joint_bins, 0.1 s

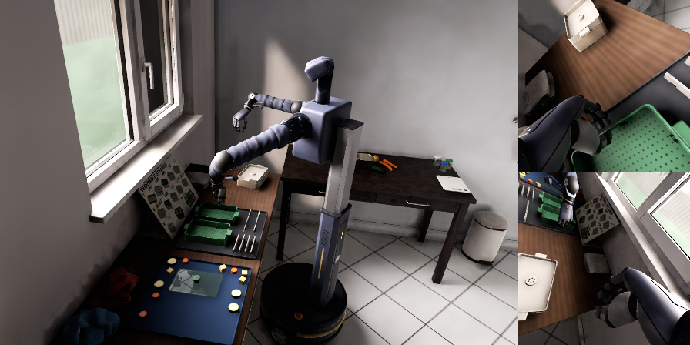R joints 72 23 -58 44 94 -77 -64, 681 -165 289, 0 0 -100, 22 98 0, 14, tips 15 32 125, 21 61 125, 4 61 126, -12 62 122, -28 63 109. L joints 54 60 -95 94 76 -40 -26, 425 306 52, -15 29 -95, -45 83 33, 10, tips 15 -36 123, 23 -61 125, 7 -61 124, -10 -40 65, -21 -39 59. Torso joints 853. Base. Camera -734 1555 1119, 53 -72 -45, -79 -61 5

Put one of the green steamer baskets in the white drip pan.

128 128 128 128 128 128 128 35 128 128 128 128 128 128 128 128 128 128 128 128 128 128 128 128 128 128 127 128 128 128 19 128 138 132 128 125 130 129 125 131 128 128 130 128 128 129 128 128 128 128
